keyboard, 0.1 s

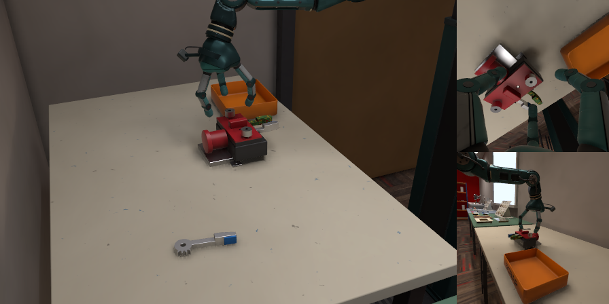R -16 424 1009, 15 98 12, 76 -19 63, 91, tips 0 -59 153, 45 26 153, -45 26 153. Base. Camera 535, -2 49 87, 100 3 0

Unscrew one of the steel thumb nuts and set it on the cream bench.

> f6 e2 x18 thumb 0 3 0 index -3 -2 0 middle 3 -2 0
